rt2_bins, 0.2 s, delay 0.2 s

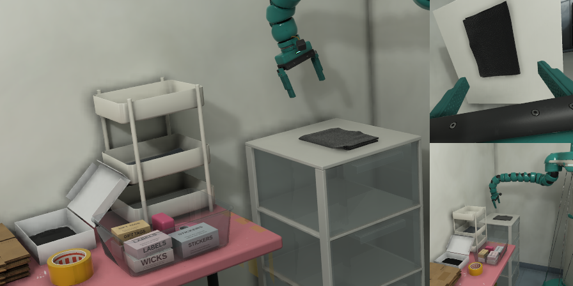R 461 -666 289, -29 -7 -95, 68 68 -26, 110. Camera 213 1314 679, 26 -93 -26, -97 -24 -10

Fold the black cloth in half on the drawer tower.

1 128 128 128 128 128 128 1
